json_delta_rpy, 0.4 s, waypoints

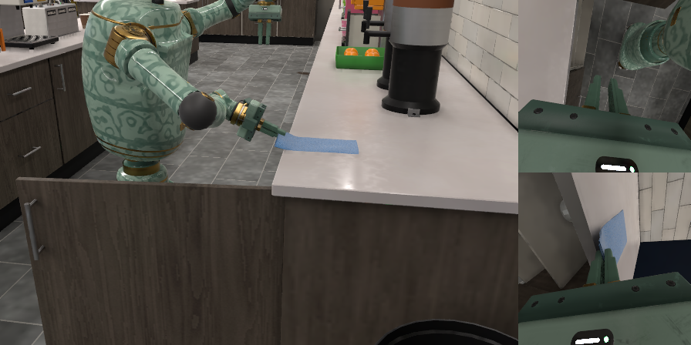R 498 -126 890, 92 -1 -39, 39 -1 92, 3. L 386 256 1106, 1 -29 -96, -100 0 -1, 14. Camera 659 -1584 1366, -14 91 -38, 99 16 1

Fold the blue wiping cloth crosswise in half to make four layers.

{"right": {"position": {"x": 30.3, "y": -1.1, "z": 43.6}, "rotation": {"roll": -0.7, "pitch": 13.8, "yaw": -0.2}, "grip": 0.00}, "left": {"position": {"x": -0.4, "y": 0.1, "z": 0.6}}}
